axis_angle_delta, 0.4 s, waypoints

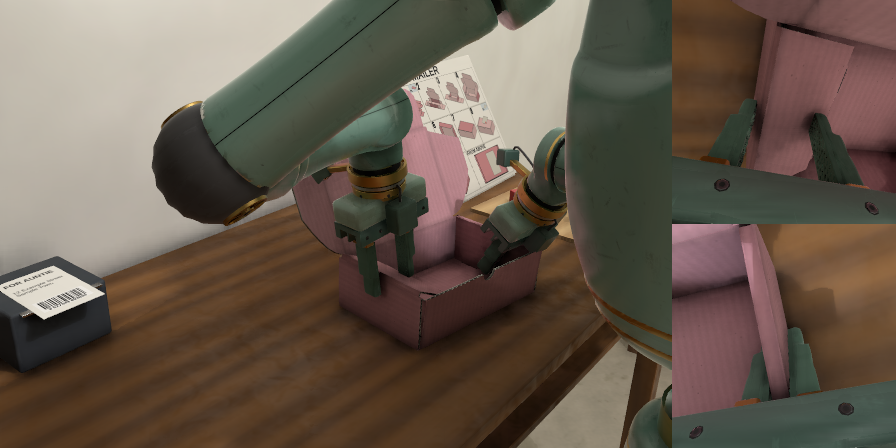R 388 -23 19, 51 9 -86, 19 -98 0, 9. L 346 181 66, 2 -16 -99, 19 -97 16, 47. Base. Camera -317 619 463, 81 -44 -38, -48 -88 0

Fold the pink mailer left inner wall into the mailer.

right position: 0.1 0.0 -0.7; rotation: 0.23 -0.96 -0.19 2.1; gripper: 0.0
left position: 0.1 0.0 -1.2; rotation: 0.97 0.21 -0.07 7.1; gripper: 4.3
